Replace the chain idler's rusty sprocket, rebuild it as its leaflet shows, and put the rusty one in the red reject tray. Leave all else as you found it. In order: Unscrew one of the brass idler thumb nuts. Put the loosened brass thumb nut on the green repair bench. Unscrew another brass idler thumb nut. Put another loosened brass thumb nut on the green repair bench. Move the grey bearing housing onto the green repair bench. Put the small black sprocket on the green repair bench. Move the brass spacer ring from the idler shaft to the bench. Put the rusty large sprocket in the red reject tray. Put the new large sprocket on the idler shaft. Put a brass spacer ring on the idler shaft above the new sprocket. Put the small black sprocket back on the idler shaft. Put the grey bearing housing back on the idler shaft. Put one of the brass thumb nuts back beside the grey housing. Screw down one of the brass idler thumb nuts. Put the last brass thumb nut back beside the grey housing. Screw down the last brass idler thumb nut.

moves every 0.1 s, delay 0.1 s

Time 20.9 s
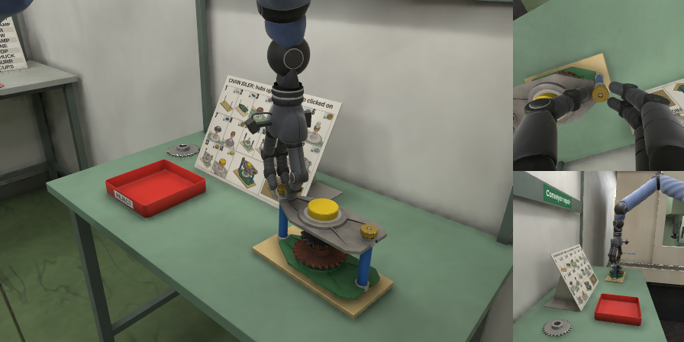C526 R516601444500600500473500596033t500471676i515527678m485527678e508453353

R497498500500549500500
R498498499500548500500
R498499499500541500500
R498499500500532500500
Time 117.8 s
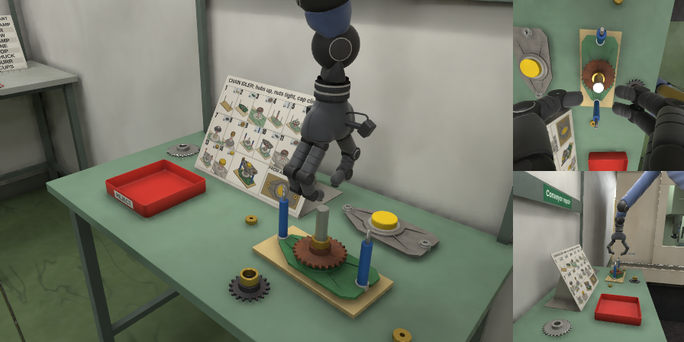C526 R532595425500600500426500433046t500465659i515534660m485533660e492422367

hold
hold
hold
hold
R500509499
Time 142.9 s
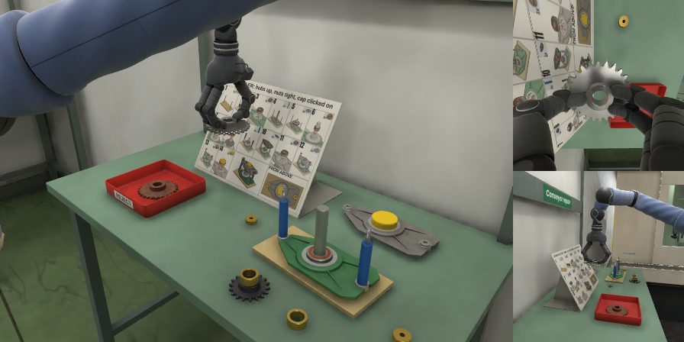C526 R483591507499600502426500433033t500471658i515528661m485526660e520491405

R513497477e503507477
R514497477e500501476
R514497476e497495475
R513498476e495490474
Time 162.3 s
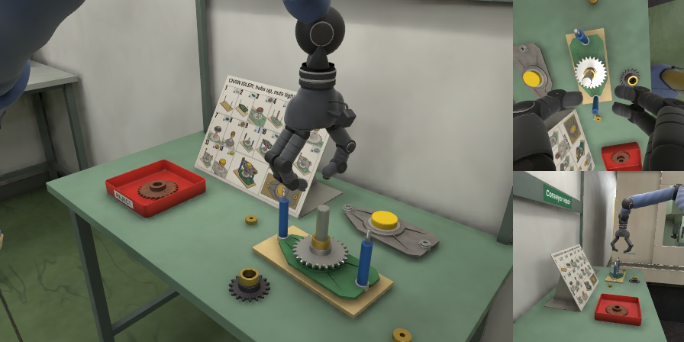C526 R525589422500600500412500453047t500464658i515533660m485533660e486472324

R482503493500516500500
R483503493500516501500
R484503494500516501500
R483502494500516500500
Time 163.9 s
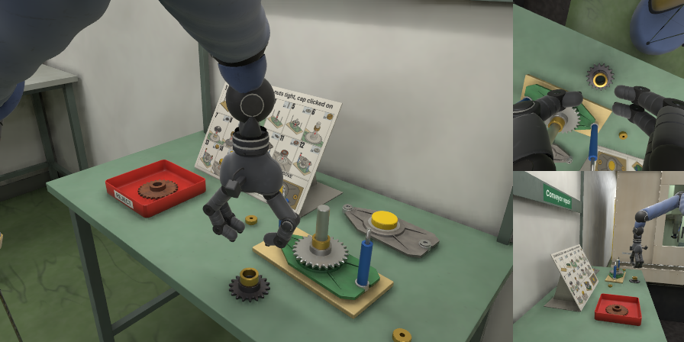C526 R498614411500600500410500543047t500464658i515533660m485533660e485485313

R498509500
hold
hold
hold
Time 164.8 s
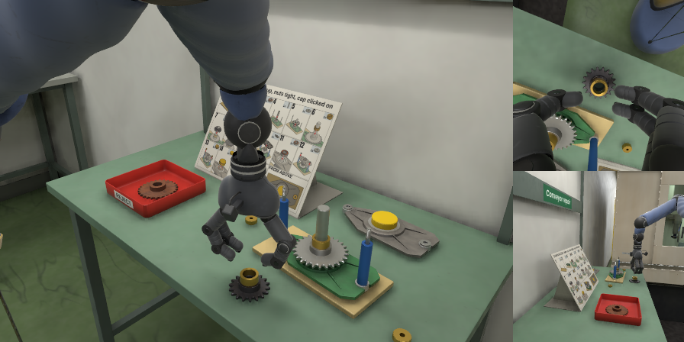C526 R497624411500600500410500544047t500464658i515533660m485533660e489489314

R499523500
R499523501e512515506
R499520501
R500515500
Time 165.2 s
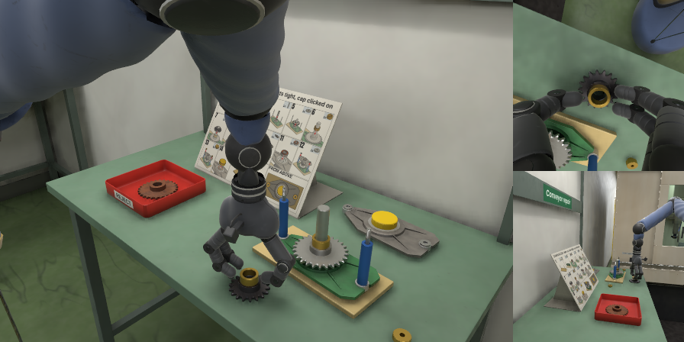C526 R497635411500600500410500544047t500464658i515533660m485533660e494494317

R499507500
hold
R499501500i500501501m500501501
hold
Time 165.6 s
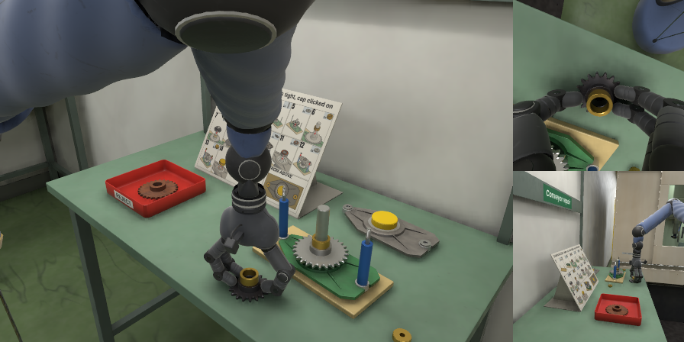C526 R497638410500600500410500544046t500464658i515533659m485533659e495496318

Rt500504500i500497501m500497501
Rt500511501i500489501m500489501
hold
Rt500504501i500493501m500489501
Rt500502498i500499499m500500499
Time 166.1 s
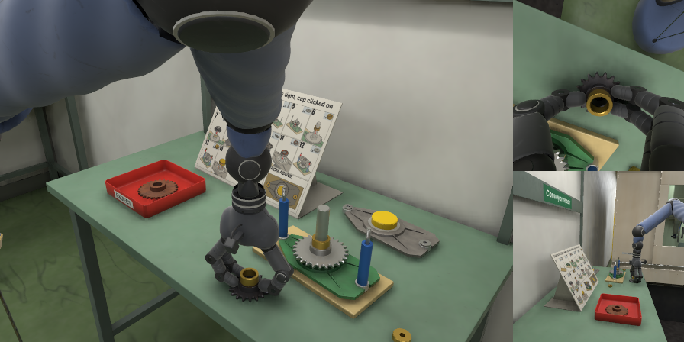C526 R497638411500600500410500544035t500470659i515528660m485528660e495496318

Rt500505496i500497497m500497497
Rt500509495i500494497m500496497
R499499500
R500491500t500509497i500492498m500493498
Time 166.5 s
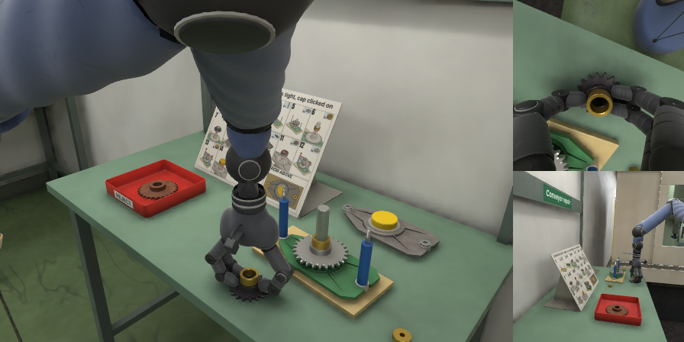C526 R497639410500600500410500544035t500470658i515528659m485528659e495496318

R500479500500500500500
R501464502500498500500e488488492
R503452503500496500500e484484490
R507447504500494500500e483481491
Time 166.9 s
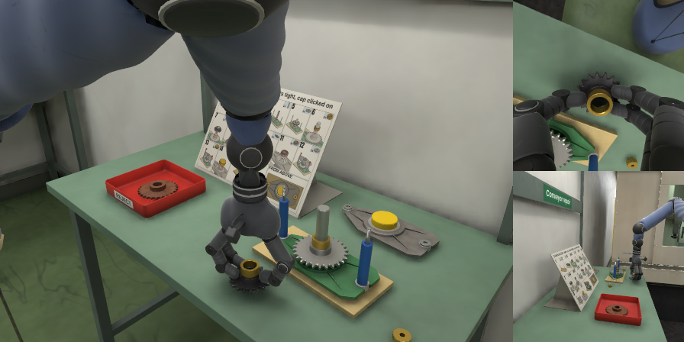C526 R498631411500600500410500543035t500471658i515528660m485528659e492492316

R509446504500492500500e483480494
R510446503500491500500e482479496
R510448503500491500500e483480497
R511456505500489501500
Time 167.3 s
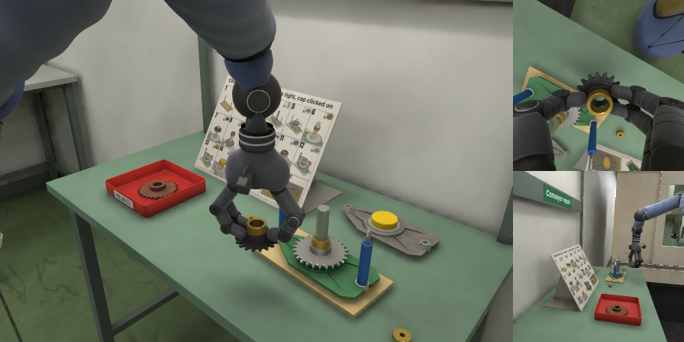C526 R502608412501600500406500533035t500471658i515528660m485527659e483483311

R512467507499487501500
R515482508499485500500
R516494509500484500500
R515498509500484500500
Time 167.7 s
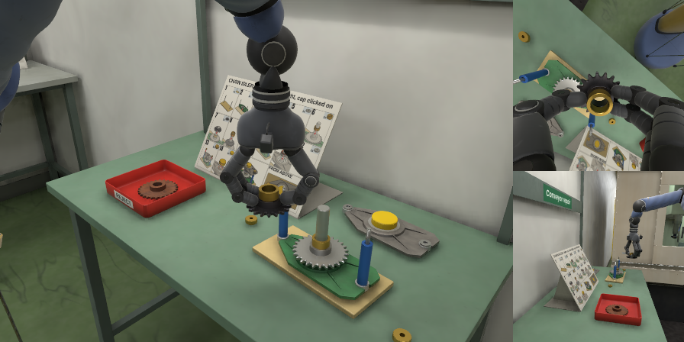C526 R507594414500600500401500514035t500471658i515528660m485527659e480476313

R515497508500484499500
R514497508500483499500
R515497508500483500500
R516497508500484500500
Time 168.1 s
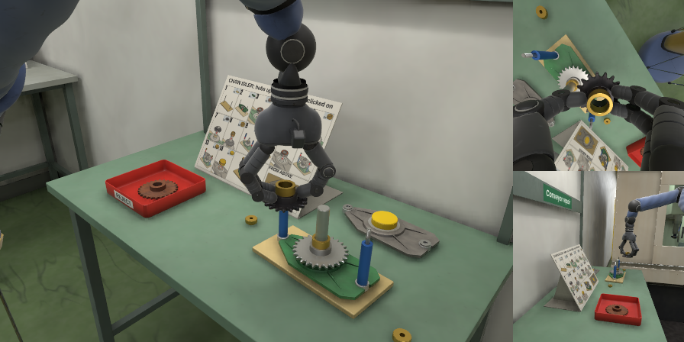C526 R515594417500600500401500489035t500471658i515528660m485527659e484476318

R516496508500484499500
R516496508500483499500e510503510
R515496508500483499500e510503510
R516496507500484500500
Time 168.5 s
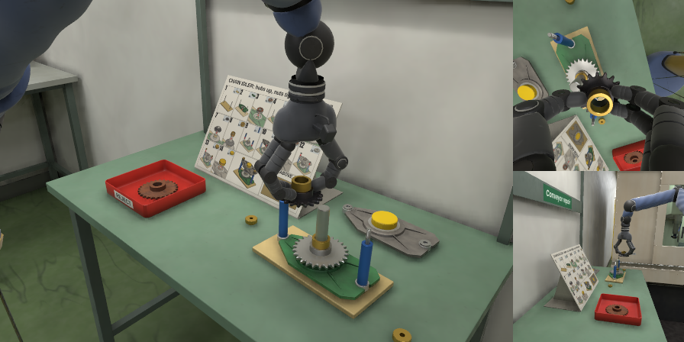C526 R522593421500600500407500464035t500471658i515528660m485527659e487475322

R516496507500484500500
R515496507501485499500
R513497507501486499500
R509503505500489499500
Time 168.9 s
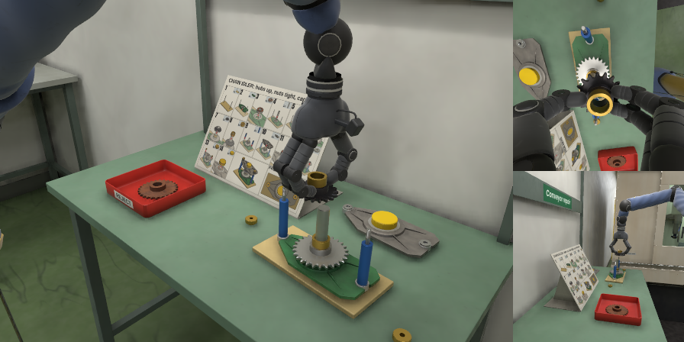C526 R529593424499600500418500443035t500471658i515528660m485527659e490474327

R506510503500492499500
R503514501
R499514500500499500500
R498508499
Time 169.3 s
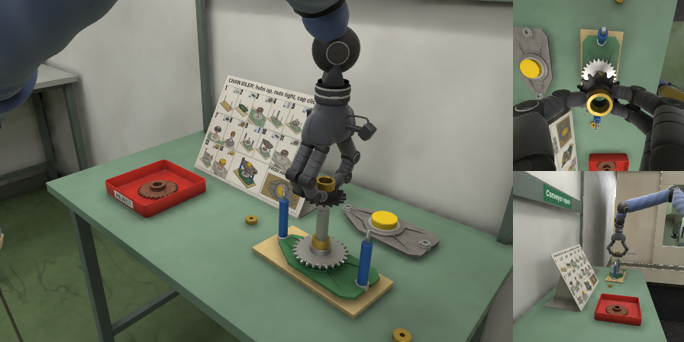C526 R533597425500600500426500433035t500471658i515528660m485527659e492476329

hold
hold
R498497500
hold
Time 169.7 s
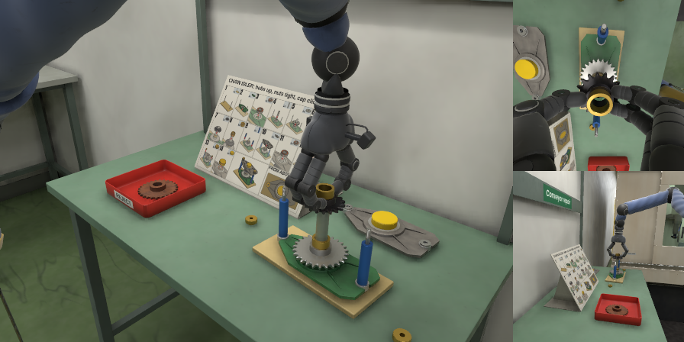C526 R533600425500600500426500433035t500471658i515528660m485527659e493477330

hold
hold
R499499501
hold
R499501501
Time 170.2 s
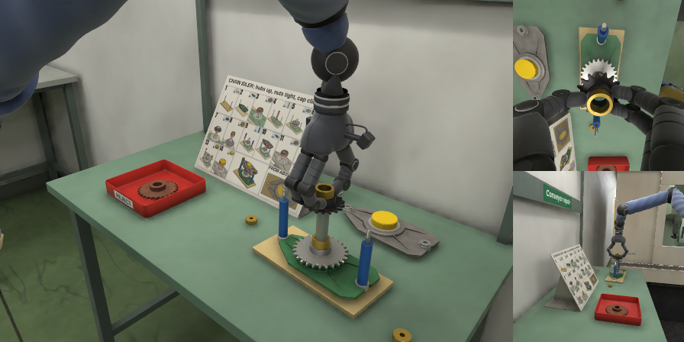C526 R533600425500600500426500433035t500471658i515528660m485527659e493477330

R499502501
R499502500
R499501500
R499502500
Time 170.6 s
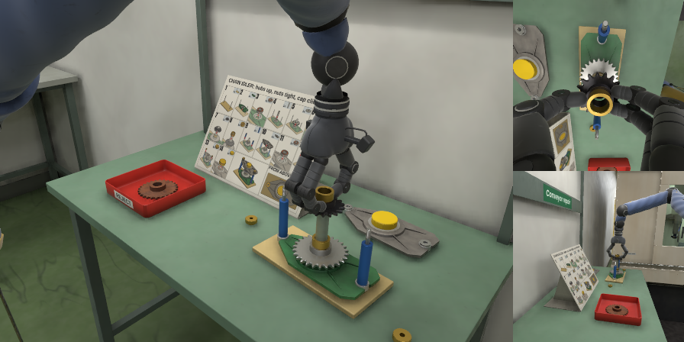C526 R533602425500600500426500433035t500471658i515528660m485527659e494477330

R499502500
hold
hold
hold
R498504500
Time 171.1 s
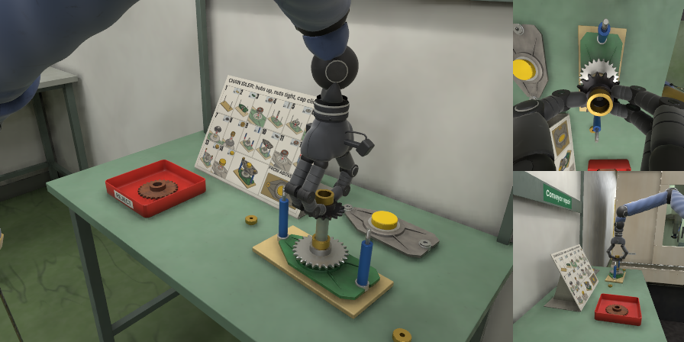C526 R533603425500600500426500433035t500471658i515528660m485527659e495478330

R498511501
R498518501
R499521500
R499521499
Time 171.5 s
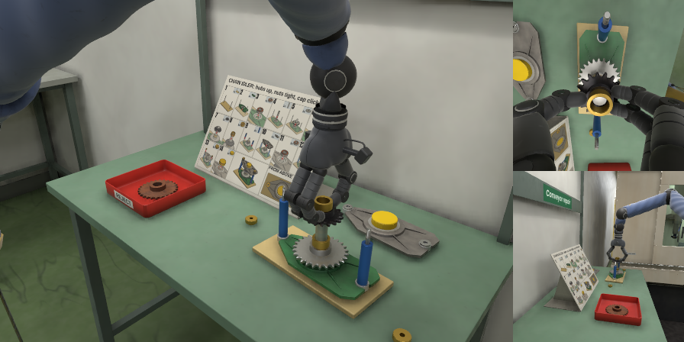C526 R532608426500600500426500433035t500471658i515528660m485527659e496480331

R499520499e510514504
R498515500
R498509500
R499503500
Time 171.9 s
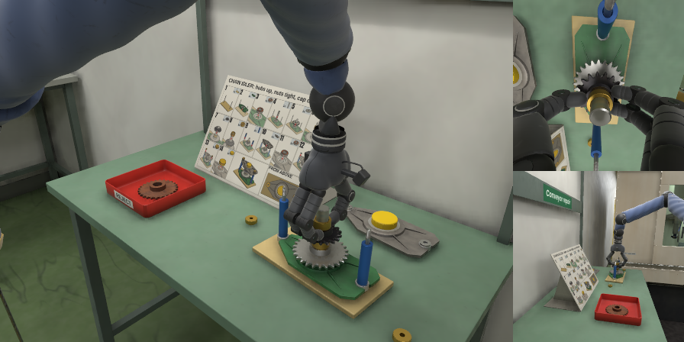C526 R533618426500600500426500433035t500471658i515528660m485527659e500484333

R499499500
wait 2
R499500500t500506498i500493497m500495498
Rt500502499i500498499m500498499
Rt500499500i500501500m500501500
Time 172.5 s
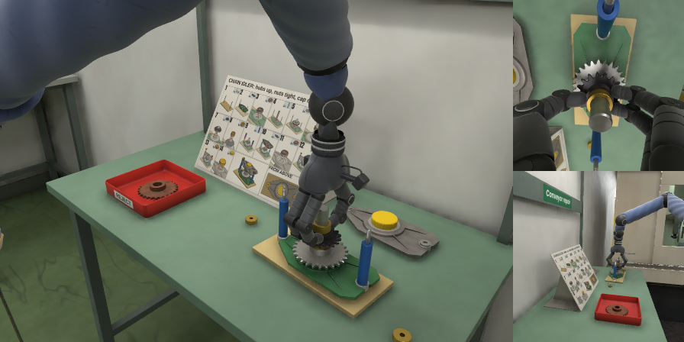C526 R533619425500600500426500433035t500470658i515528659m485527659e500485333

R499497500t500498500i500502500m500502500
R499491500t500497500i500504500m500504500
R500482501t500496500i500504500m500504500
R499470500
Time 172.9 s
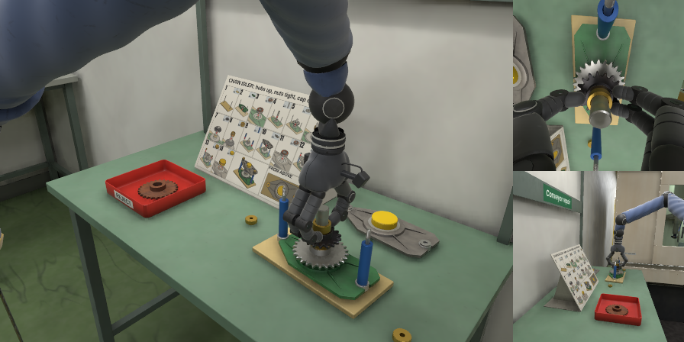C526 R533617426500600500426500433041t500467658i515531659m485530659e500484333

R498462499m500502500
R498460499
R498462499m500501500e491490496
R498471501
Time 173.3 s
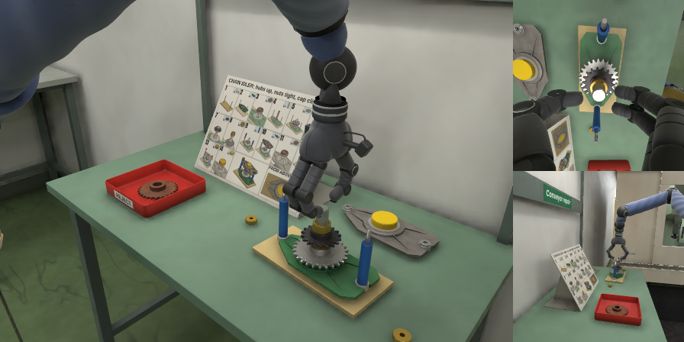C526 R532601425500600500426500433046t500465658i515533660m485533660e494478330

R499481501
R500491501
hold
R499498500
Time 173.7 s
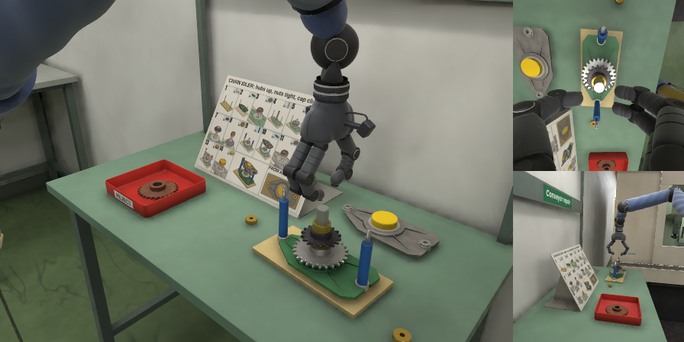C526 R532595425500600500426500433046t500465658i515533660m485533660e492475329

hold
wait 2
Rt500498503i500503503m500503503
Rt500487512i500515512m500515512
Rt500471519i500535519m500535519
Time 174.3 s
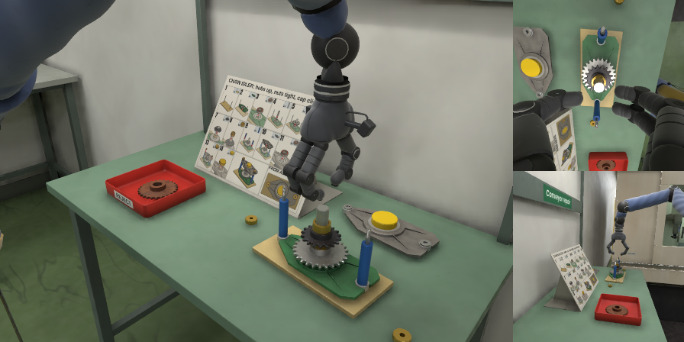C526 R532595425500600500426500433047t500464659i515534660m485534660e492475329

Rt500455515i500542515m500542515
Rt500459507i500535507m500535507
Rt500474500m500519501
Rt500489498i500512499m500512499
